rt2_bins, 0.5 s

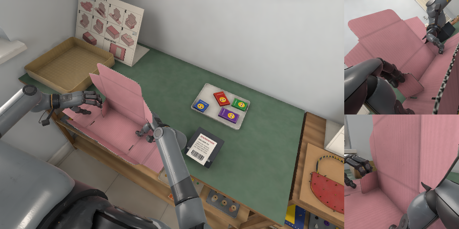R 492 11 28, -12 70 -71, 83 46 31, 61, tips 17 9 121, 27 86 125, 6 86 124, -16 86 121. L 474 223 41, 43 -43 -80, -48 64 -60, 57, tips 17 -11 124, 27 -84 125, 6 -84 125, -16 -84 121. Base. Camera 90 -268 773, 56 18 -81, 39 -92 7

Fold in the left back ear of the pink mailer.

0 128 128 128 128 128 128 64 128 128 128 128 128 129 128 128 128 128 128 128 130 142 130 110 186 154 174 128 125 128 127 130 128 128 130 128 129 130 128 128 128 128
